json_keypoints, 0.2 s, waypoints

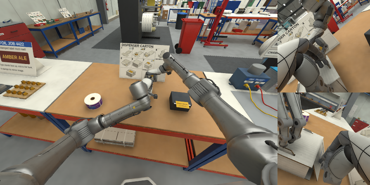R 770 -139 906, -17 31 -94, 30 92 25, 0, tips 22 47 87, 18 55 135, 7 47 80, -11 44 71. L 655 -128 942, 32 -15 -93, -85 38 -36, 52, tips 11 -4 133, 25 -72 136, 7 -72 135, -10 -56 129. Base. Camera 139 -9 1427, 72 -7 -69, -9 -100 0
{"right": {"points": [790.3, -176.2, 1018.1, 767.4, -148.3, 903.2, 773.4, -129.8, 908.2], "thumb": [22.4, 47.4, 86.7], "index": [18.0, 54.9, 135.4], "middle": [6.8, 46.9, 80.4], "ring": [-10.8, 43.5, 71.3]}, "left": {"points": [616.4, -109.6, 1053.9, 624.3, -114.5, 928.9, 686.0, -141.9, 954.7], "thumb": [10.9, -3.6, 133.4], "index": [25.0, -71.9, 135.6], "middle": [6.7, -72.3, 135.2], "ring": [-10.2, -56.2, 128.7]}, "base": [0.0, 0.0, 0.000]}

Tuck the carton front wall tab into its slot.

{"right": {"points": [787.2, -177.0, 1015.4, 764.6, -148.6, 900.6, 770.9, -130.3, 905.6], "thumb": [22.5, 47.4, 86.5], "index": [17.2, 59.6, 136.0], "middle": [7.1, 46.6, 80.2], "ring": [-10.8, 43.5, 71.2]}, "left": {"points": [616.8, -109.8, 1053.8, 625.1, -114.9, 928.9, 686.1, -141.9, 954.5], "thumb": [12.9, -4.5, 133.6], "index": [25.2, -71.6, 135.5], "middle": [6.7, -72.2, 135.2], "ring": [-10.2, -56.5, 129.1]}}
